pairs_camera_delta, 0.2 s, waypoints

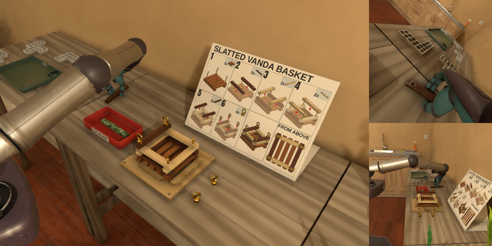R -281 -129 1245, 1 79 61, -88 -28 37, 34, tips 15 22 124, 24 71 125, 6 71 125, -9 40 66, -21 39 59. Base. Camera 672, -1 -79 -61

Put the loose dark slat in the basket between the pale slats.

position x=+0 y=+0 z=+0 grip=-9 thumb thumb_x=+0 thumb_y=+5 thumb_z=+0 index index_x=+0 index_y=-4 index_z=+0 middle middle_x=+0 middle_y=-5 middle_z=+0 ring ring_x=+0 ring_y=+0 ring_z=+0 little little_x=+0 little_y=+0 little_z=+0 | base forward=+0 left=+0 turn_left=+0.0
